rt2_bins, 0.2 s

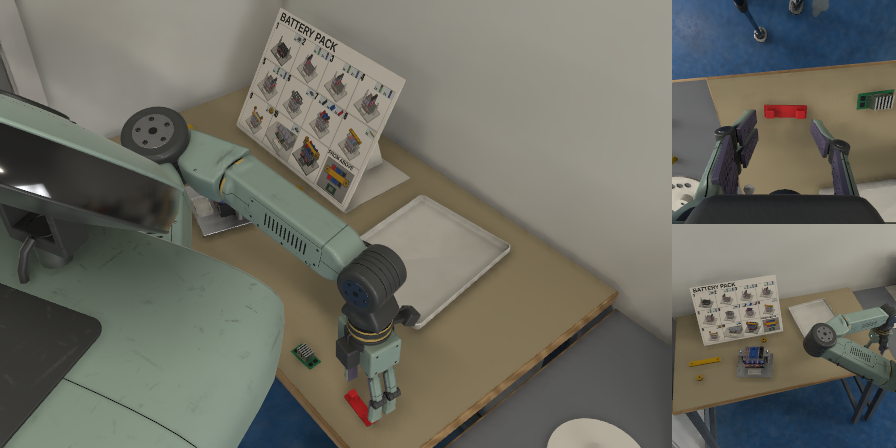R 455 -174 50, 0 0 -100, 55 83 0, 68. Base. Camera -119 -362 925, 69 29 -67, 39 -92 0

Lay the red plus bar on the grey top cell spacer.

0 127 129 125 128 128 128 110 128 128 128
